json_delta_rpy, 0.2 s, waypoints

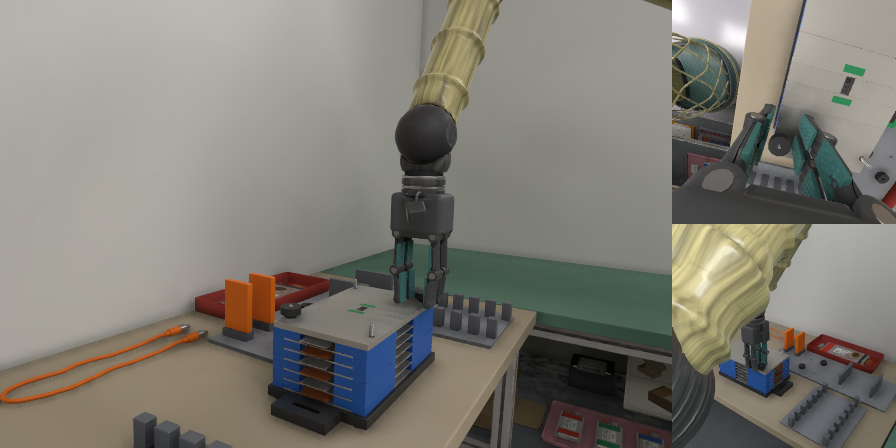R 652 -64 948, -1 0 -100, 95 -32 -1, 34. Base. Camera 596 612 1130, 27 -96 -13, -96 -27 3

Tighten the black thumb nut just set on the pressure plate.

{"arm": {"position": {"x": -16.9, "y": -36.1, "z": 1.0}, "rotation": {"roll": 0.0, "pitch": -0.5, "yaw": 0.4}}}
